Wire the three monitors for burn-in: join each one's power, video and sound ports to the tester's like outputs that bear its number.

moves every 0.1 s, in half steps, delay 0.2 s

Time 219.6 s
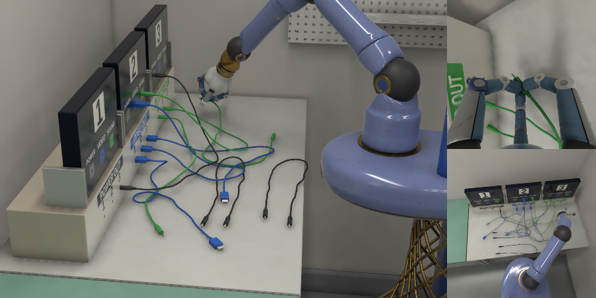C526 R487705767455579541559561447007t500491629i512504632m488505632e565601706

R471506507504464509500m519494484
R471506507505464511500i481494484
R471504509505464511500t500503499m519494485
R471504507503464512500i481495485
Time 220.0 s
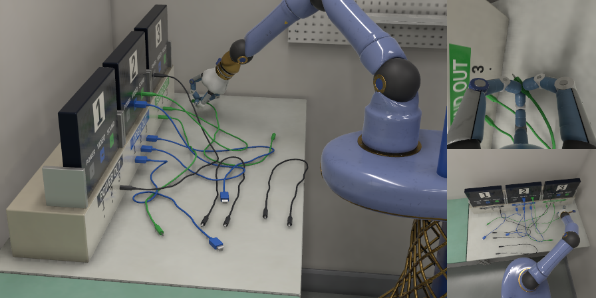C526 R481706768443576532566565463007t500491629i512504632m488505632e573607715

R471502509503464512500t500502500m518495486
R473502509503466512500
R475504508501470512500m518496486
R477506508500478510500t500501500
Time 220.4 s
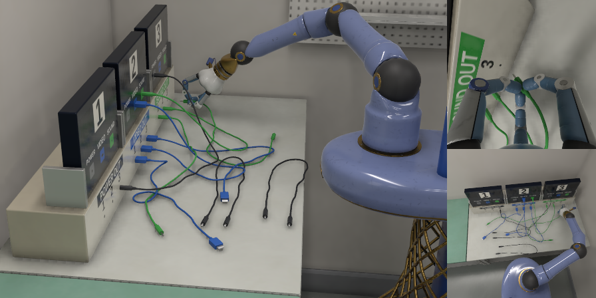C526 R474706769431570516569571486007t500491629i512505632m488505632e589634731

R479506505500488506500t500501501i482495485
R478504501
Rt500500501
R496500499i482496485
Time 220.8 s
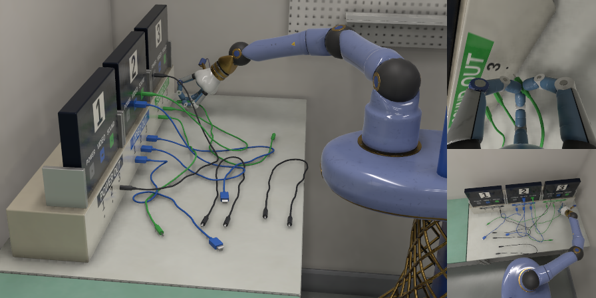C526 R470707770427567508567574493007t500491629i512505632m488505632e588645732

R500500498
Ri481496484
hold
Rt500500502
R496498501501498506500
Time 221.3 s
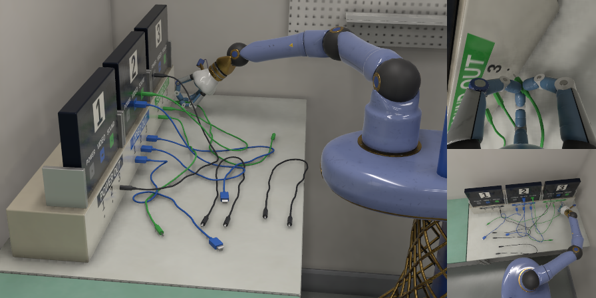C526 R469708770426567508567574492007t500491629i512505632m488505632e587647731

R488496503501496514500i481496485
R491496504501498514500t500500501i482496485m518497486
hold
Rt500500501i482497486
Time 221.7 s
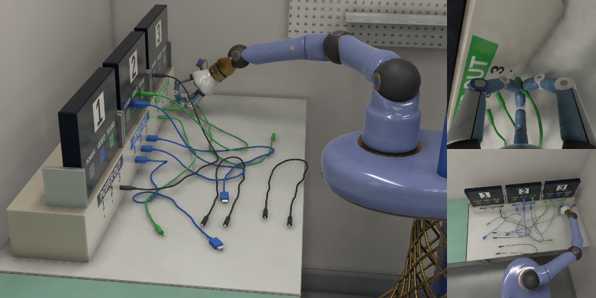C526 R467707771422562508562578494008t500490631i512505632m488505632e588649731

R500500500t500499501i483497486m517498487
Ri483497487
hold
R498500500501500504500t500501500
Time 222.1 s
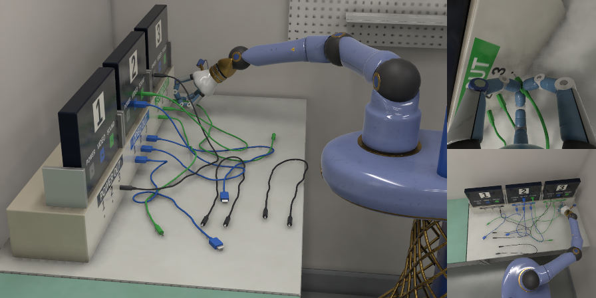C526 R467707771421561508561579494008t500489631i512505632m488505632e588651732

R496500501500500510500i482496486m519497486
R494500500i482496485
R494500500501500504500i482496486m518497487
R492500500
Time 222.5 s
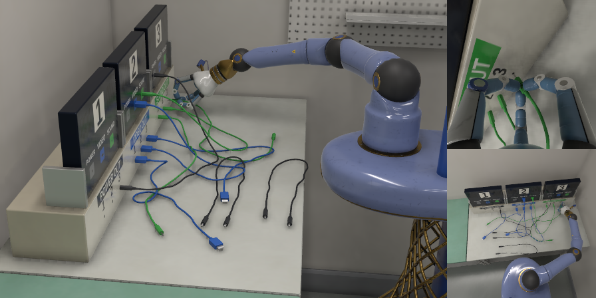C526 R466707771419557508557582494008t500489632i511505632m489505631e589653732

R490500502
Rm517497487
R496498499i483497487
Rm517497488
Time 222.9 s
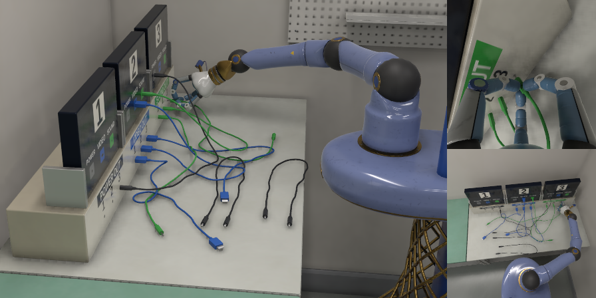C526 R465707771418557508557582495008t500489632i511505631m489505631e588654731

hold
hold
R496498501500500502500
R492500502501500504500t500504497i478494481m521494482
R490498500501500506500t500505497i477493480m522493481
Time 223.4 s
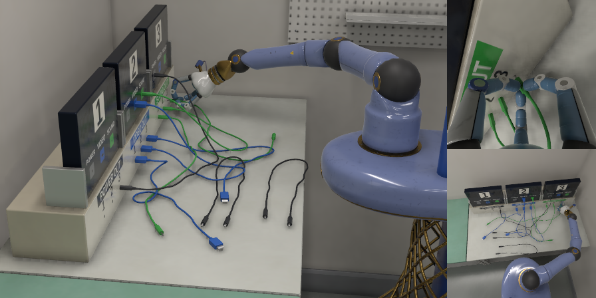C526 R465707771418557509557582495008t500489632i511505631m489506631e588654731

R490498500500500506500i478494481
R490498500500500506500m521494482
R487498499501500506500
R485498499
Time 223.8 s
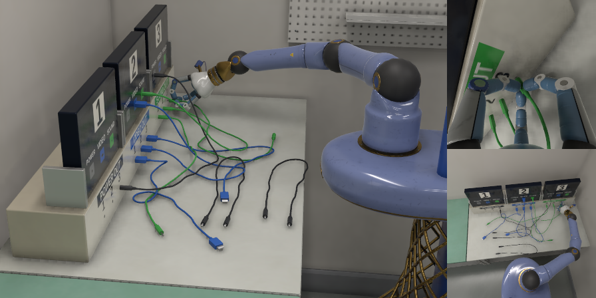C526 R463707772416554509554584495008t500490631i511505631m489506631e587657731

R484498500m521493483
Ri478493482
hold
hold
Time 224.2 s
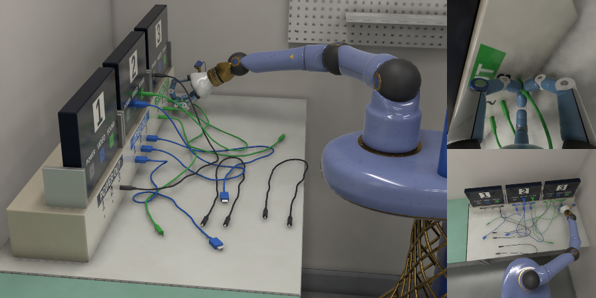C526 R462707772415553509552585495008t500491630i511506631m489507631e587658730

hold
hold
R498498499
R503498497
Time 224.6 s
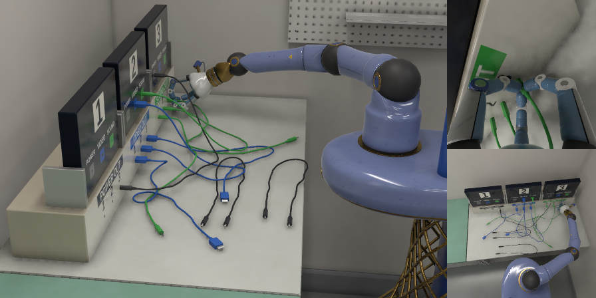C526 R462707772415553509552585495008t500491630i511506631m489507631e586658730

hold
Rt500503498m522493482
Ri478494481
hold
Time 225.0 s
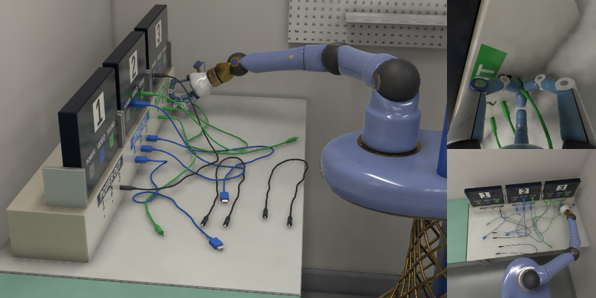C526 R462707772415552509552585495008t500490631i511506631m489506631e587657731

Ri482495486m516493487
Rt500501499i493498496m506498496
Rt500499500i501500500m500501500
Rt500498500i501501500m499501500
Ri501502500m499502500
Rt500497500i502502500m498502500
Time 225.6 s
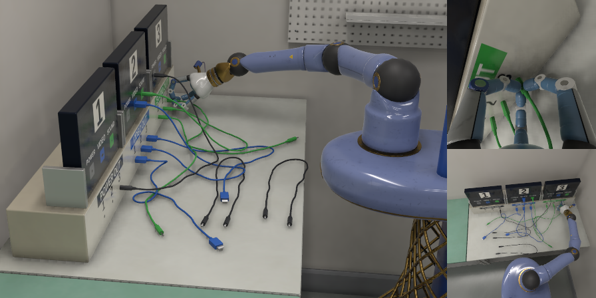C526 R462706772415552509552585495008t500491630i512506632m488506631e587657731

Rt500493501i505504500m495503500
Rt500490501i508505500m492505500
Ri506504500m495503500
Rt500495501i503502501m498502501
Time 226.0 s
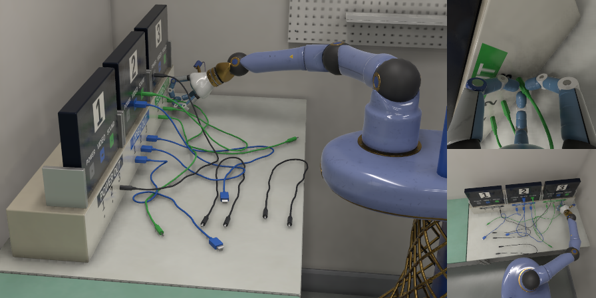C526 R462706772415552509552585496016t500486631i515508632m485508632e587657731

R500500500t500496501
Rm500500501
Rt500496501
Rt500496502
